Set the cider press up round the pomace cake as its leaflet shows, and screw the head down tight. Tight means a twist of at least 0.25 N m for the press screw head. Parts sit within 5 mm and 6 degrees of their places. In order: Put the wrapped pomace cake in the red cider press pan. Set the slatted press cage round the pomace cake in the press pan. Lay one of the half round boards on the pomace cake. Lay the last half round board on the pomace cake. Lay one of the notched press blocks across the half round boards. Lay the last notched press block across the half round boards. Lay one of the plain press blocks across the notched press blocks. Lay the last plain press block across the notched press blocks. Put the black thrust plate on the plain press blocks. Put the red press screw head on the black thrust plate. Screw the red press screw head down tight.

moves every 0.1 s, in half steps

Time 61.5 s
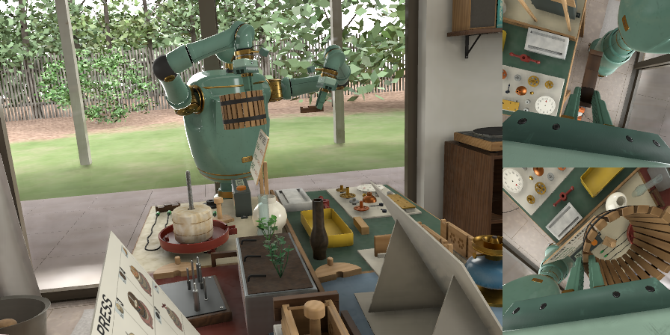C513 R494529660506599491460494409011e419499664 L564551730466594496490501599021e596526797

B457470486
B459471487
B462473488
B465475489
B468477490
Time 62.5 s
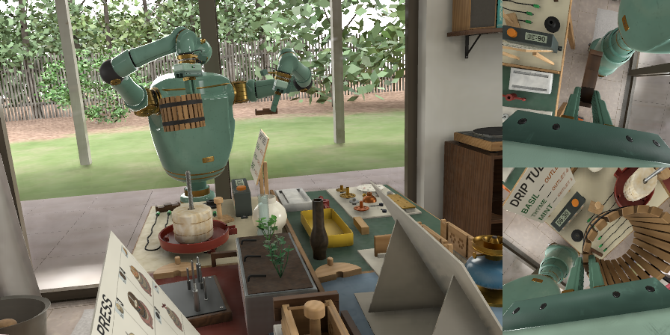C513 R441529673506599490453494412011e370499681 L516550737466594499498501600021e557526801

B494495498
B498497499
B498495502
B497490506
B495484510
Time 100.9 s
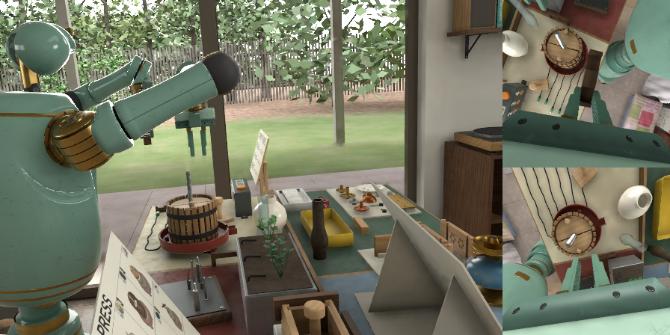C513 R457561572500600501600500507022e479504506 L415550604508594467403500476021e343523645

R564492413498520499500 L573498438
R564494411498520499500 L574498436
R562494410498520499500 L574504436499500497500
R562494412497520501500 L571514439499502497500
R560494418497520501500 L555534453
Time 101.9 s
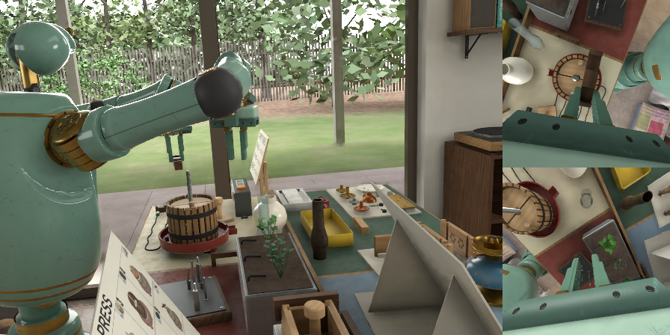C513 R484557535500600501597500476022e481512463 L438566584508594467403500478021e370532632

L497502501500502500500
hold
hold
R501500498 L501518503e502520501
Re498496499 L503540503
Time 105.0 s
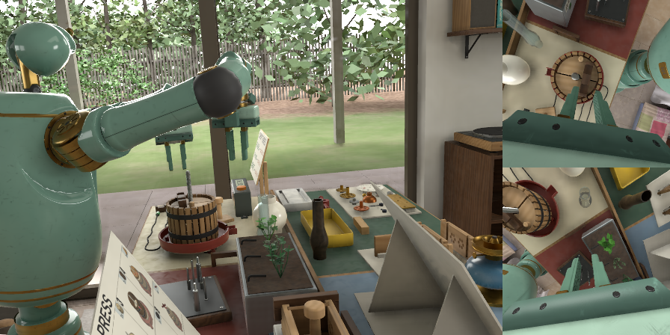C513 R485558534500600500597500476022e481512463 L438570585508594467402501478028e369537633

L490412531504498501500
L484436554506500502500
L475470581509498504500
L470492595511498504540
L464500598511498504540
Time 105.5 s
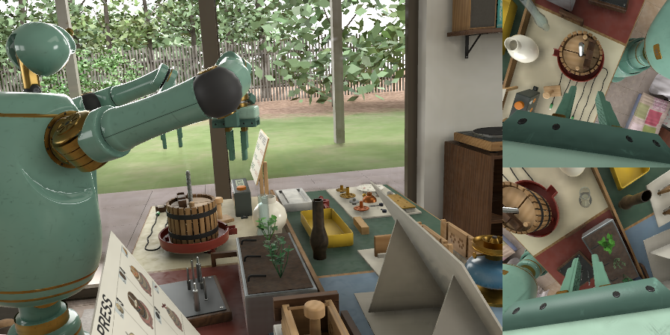C513 R485558534500600500597500476022e481512463 L433559602507596474403500477037e362526637

L465502596511496504540
L465502596511496504540
L466500598512498502533
L467498601512498502500e471504514
L469498602513496505500
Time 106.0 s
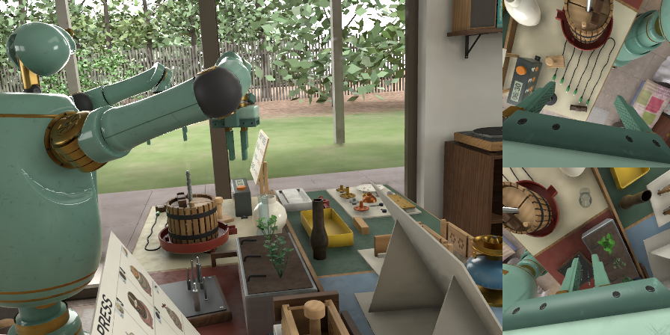C513 R485558534500600500597500476022e481512463 L423559632504599484404500474110e352525642

L470502600513496505500
L468504599514498503500
L467508601514498503500
L469520597514496503500
L468536593514496503500
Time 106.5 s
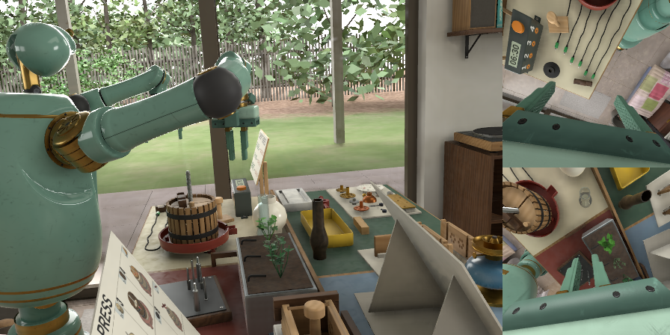C513 R485558534500600500597500476022e481512463 L414563659501600496404500471110e347527644

L470552583514496503500
L474570567514496503500
L481586549514498503500
L488596530512498502500
L494602515510498502500
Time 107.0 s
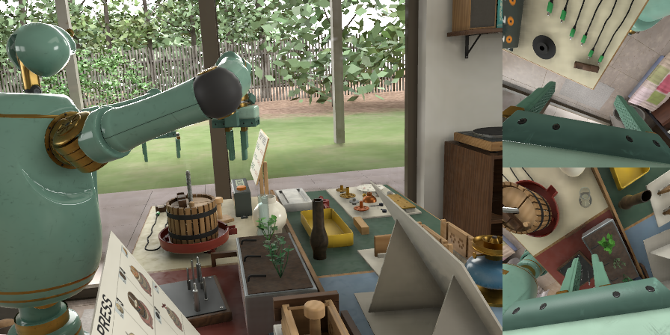C513 R485558534500600500597500476022e481512463 L409582674498600506405500468110e343539645

L500604504508498501500
L503602499508498501500
L501596498508498501500
L501584498506500500500
L501566498504500500500
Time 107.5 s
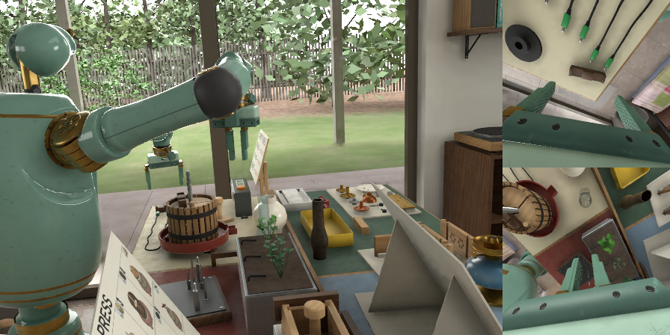C513 R485558534500600500597500476022e481512463 L409610675496599512406500467110e343553643

L501540496
L500518496502500501500
L499504497
hold
hold
L501522498
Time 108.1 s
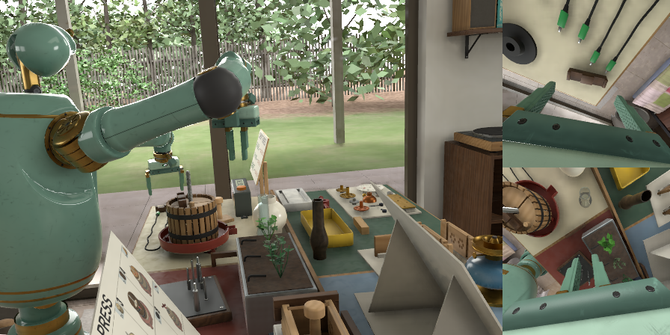C513 R485558534500600500597500476022e481512463 L409614674495599513406500467110e344556642

L499546497
L499552497501500498500
L498548499
R498498499 L500542500
L500532500
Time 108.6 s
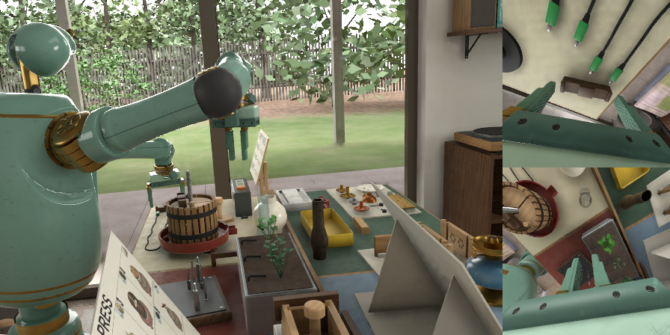C513 R485557534500600500597500476022e481512463 L409627674496599513406501467110e345562640

L500518500
hold
hold
L500498500500500500460
L500498500500500500460
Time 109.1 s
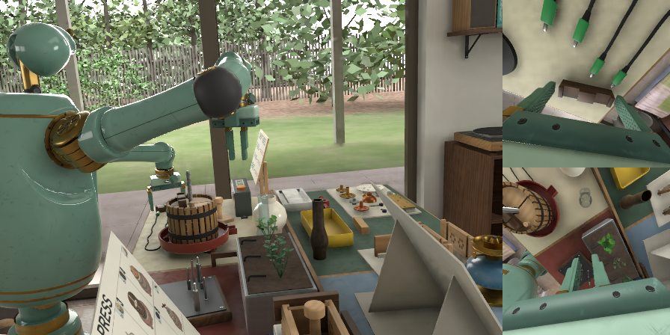C513 R485557534500600500597500476022e481512463 L409629674496599514406501467110e345563639

L501498498500500500460
hold
L498500499500500500460
L500500500500500500490
L500498500500500500490
L500498500500500500490
hold
L498500499
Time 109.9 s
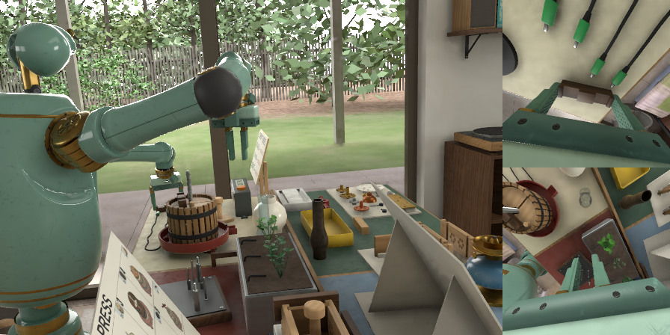C513 R485557534500600500597500476022e481512463 L409629674496599514406501467093e346563639

hold
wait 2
L498474499
L500446500
L501420498
L503402499
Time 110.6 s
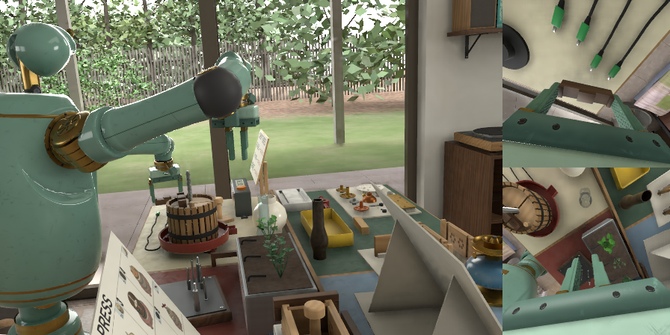C513 R485557534500600500597500476022e481512463 L409622674496599514406501467093e344559641

L500394500
L497392501
L497394501
L500396500
L501396498
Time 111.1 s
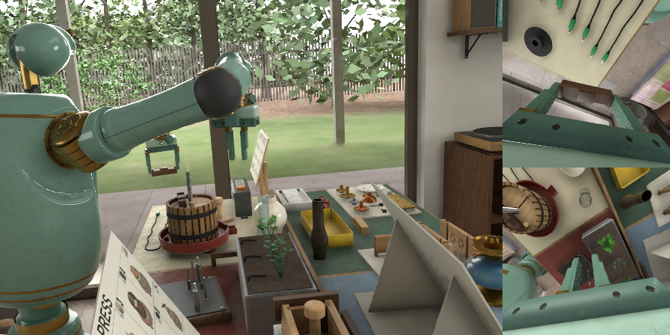C513 R485557534500600500597500476022e481512463 L409590674496599514406501467093e343545645

L500394494
L505400482500494500500
L512412468500486500500
L525444441499472502500
L539478416499462502500
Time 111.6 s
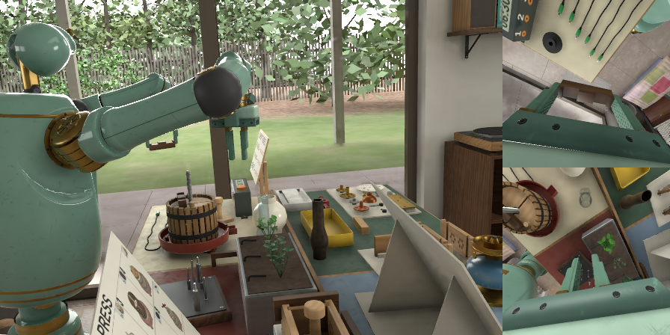C513 R485557534500600500597500476022e481512463 L412567667495599513410501456093e346530645

L545496406500458500500
L545500406498458499500
L546502404498456499500
L546502402498456499500
L544500401498458499500
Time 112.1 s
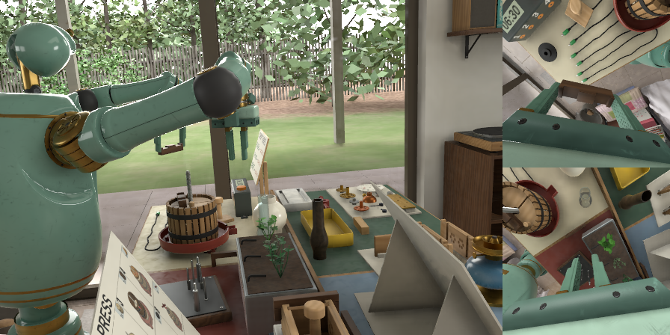C513 R485557534500600500597500476022e481512463 L425567641490599510435501424093e358521639

L543498401500458500500
L543496401500456500500
L545496400498456499500
L544496401498458499500
L544498401499458497500
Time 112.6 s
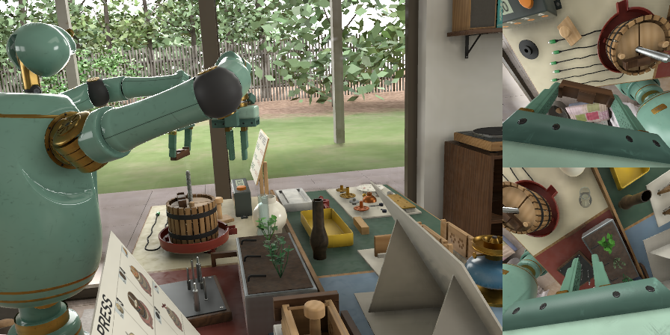C513 R485557534500600500597500476022e481512463 L436567616486599505468501405093e373514626

L546496404501458498500
L545498406500458500500
L544498408498458499500
Re500500500 L541500415499462497500e542512441
L532498433501470498500e535520454
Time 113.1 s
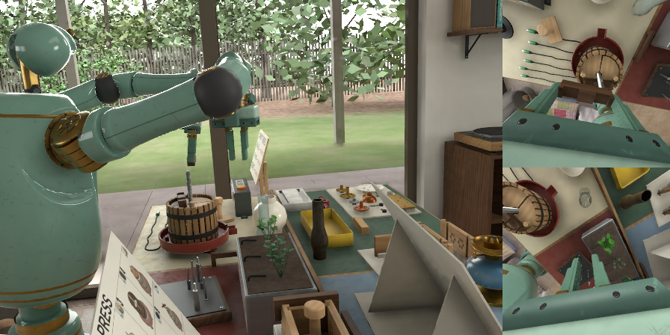C513 R485557534500600500597500476022e481512463 L450566588485599499511501401093e387512608

L524500449501478498500e524518464
L513500473501488498500e511512483
L503500493498496499500
hold
hold
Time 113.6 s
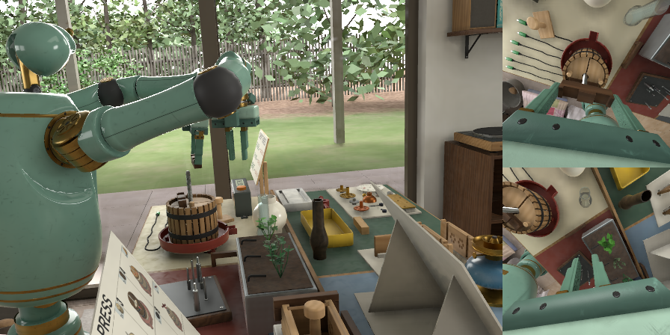C513 R485557534500600500597500476022e481512463 L453567581486599497522500402093e390515603

L496516500
L494536500e500536517
L496552500
L497558501
L497560501
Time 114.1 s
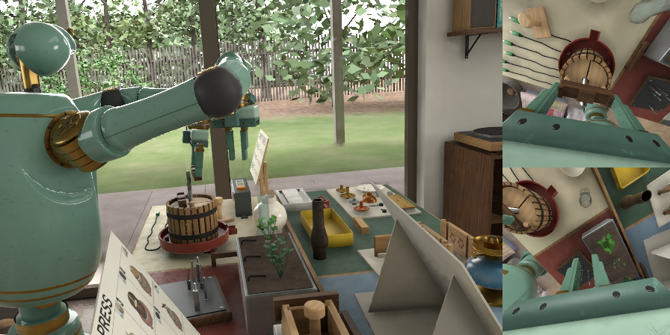C513 R485558534500600500597500476022e481512463 L452577582486599497522500402093e391523606

L496560500501502498500
L496556500
L497550501
L500536500
L500524500
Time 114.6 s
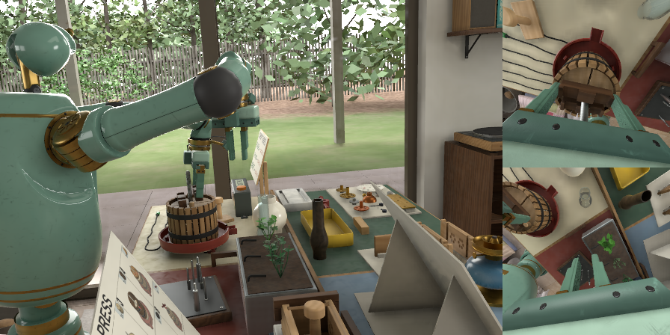C513 R485557534500600500597500476022e481512463 L452592582486599498521500402093e391532608

L500514500
L502508501
L502508501
L502508501
hold
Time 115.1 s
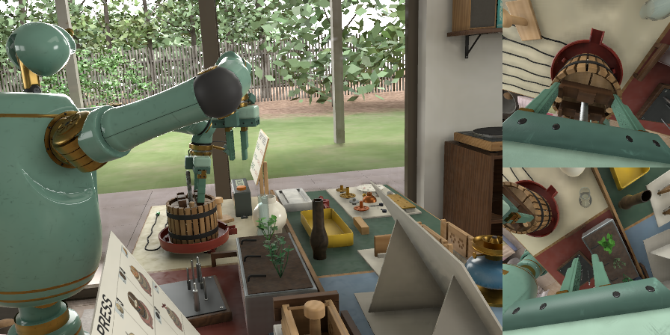C513 R485557534500600500597500476022e481512463 L452595582486599498521501402093e391534607

L500500500
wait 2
L499496497
L500492496
L500496496
L499502497
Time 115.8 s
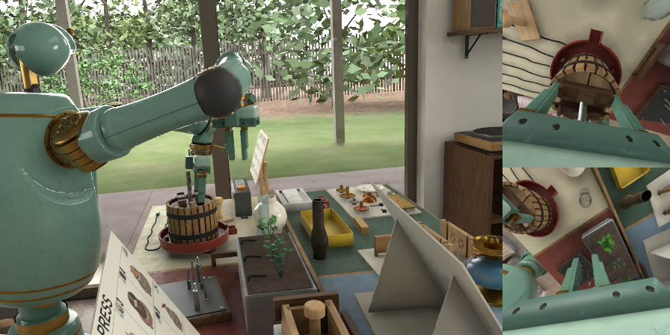C513 R485557534500600500597500476022e481512463 L453595582486599498521501402093e391534607

L498504499
hold
hold
hold
L500500500500500500515
hold
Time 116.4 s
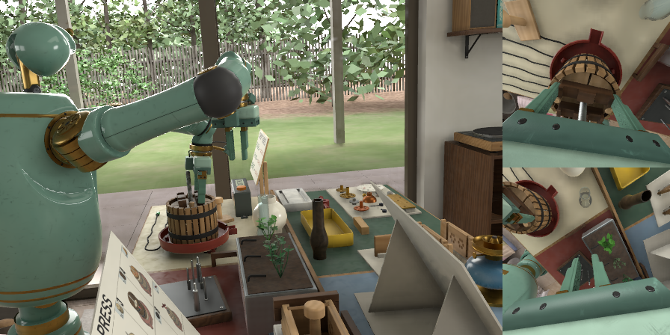C513 R485557534500600500597500476022e481512463 L452595582486599498521501402093e391534607

hold
hold
L498486499
L498462499
L497434501
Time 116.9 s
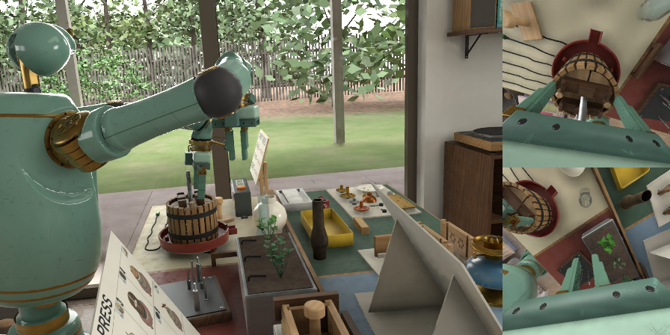C513 R485557534500600500597500476022e481512463 L452590582487599498521501402108e391532607

L497412501
L497398501
L495394502
L476410517500498500500
L446440539501498498500
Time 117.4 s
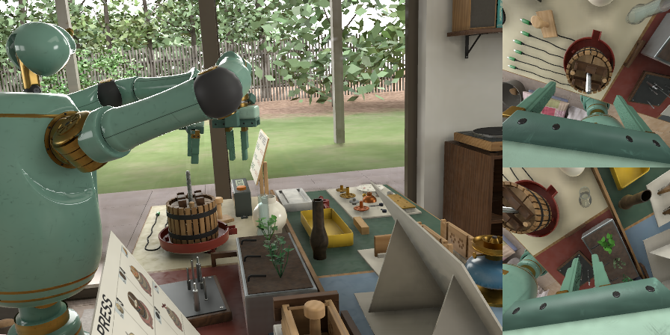C513 R485558534500600500597500476022e481512463 L450566583487599498522501402108e388516608

L425466557501498496500
L414484563501496496500
L410492562501496496460
L408494561500498496460
L408492561500498496460
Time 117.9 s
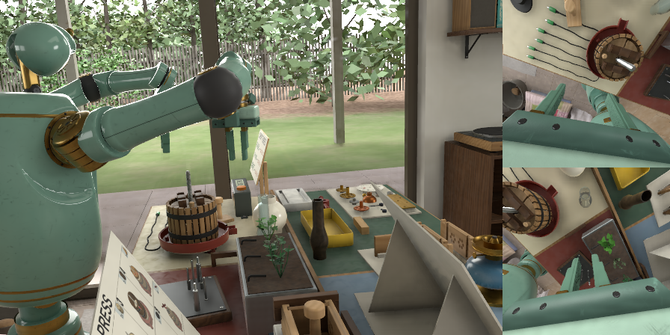C513 R485558534500600500597500476022e481512463 L425560601494600499524500403067e366510631

L411494564501496498465
L412494562501496498500
L412494561501498496500e403510540
L410492560501498496500e395514534
L411494558501498498500e399510523
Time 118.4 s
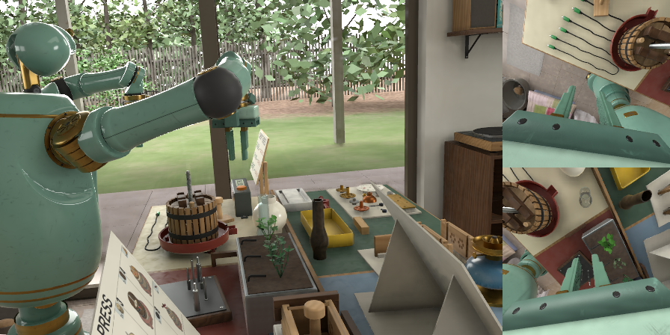C513 R485558534500600500597500476022e481512463 L401558618498600500527500404040e337512644

L424494552501498498500e409508514
L441494542501498498500e431510508
L463496524
L484500509
hold
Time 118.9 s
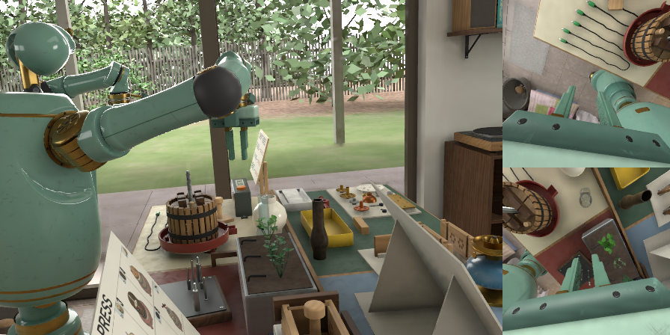C513 R485557534500600500597500476022e481512463 L390557626500600500528500404040e321514646

hold
hold
B498498496
B492495484
B484491468
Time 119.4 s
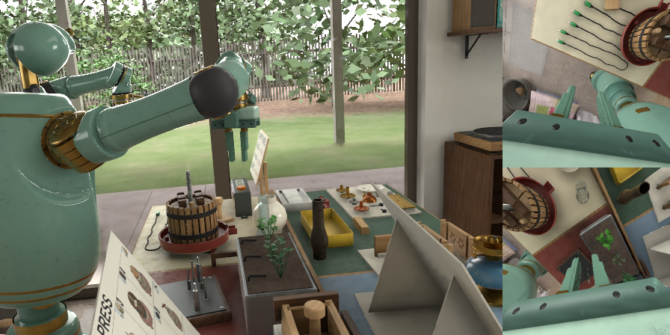C513 R485558530500600500597500474022e479512458 L393557624500600500526500403040e324514645

L498496493 B476486453
B470483442
B467481436
B467481434
B468482437
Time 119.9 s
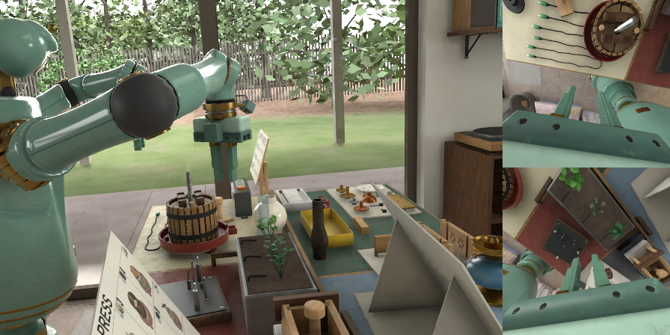C513 R478558478500600500587500452022e458512415 L411557591499600500502500400040e347514631

B472484446
B479488459
B487492474
hold
B498496499
